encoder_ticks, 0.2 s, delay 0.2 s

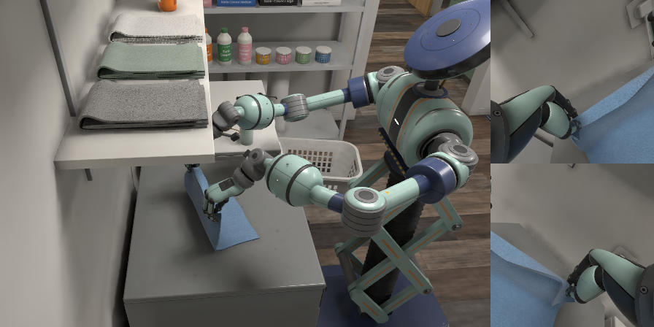R joints 69 10 -48 64 33 -67 24, 763 -50 131, 17 5 -98, 95 25 18, 0, tips 15 41 124, 22 55 127, 5 45 122, -13 47 122. L joints 94 33 -97 89 46 -72 81, 699 170 132, 17 4 -98, -95 -26 -17, 0, tips 22 -43 123, 24 -59 127, 5 -49 124, -12 -47 122. Torso joints 384. Camera 721 1072 1036, -9 -78 -62, -99 10 2
2830,2167,1498,2777,2426,1290,2321,0,15,41,124,22,55,127,5,45,122,-13,47,122,3115,2427,943,3065,2573,1229,2969,0,22,-43,123,24,-59,127,5,-49,124,-12,-47,122,384

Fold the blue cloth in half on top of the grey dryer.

2856,2141,1497,2711,2472,1218,2288,0,20,73,106,19,29,115,4,42,120,-13,47,122,3106,2417,965,3021,2683,1215,2900,0,20,-72,107,19,-34,115,5,-42,120,-12,-48,122,384
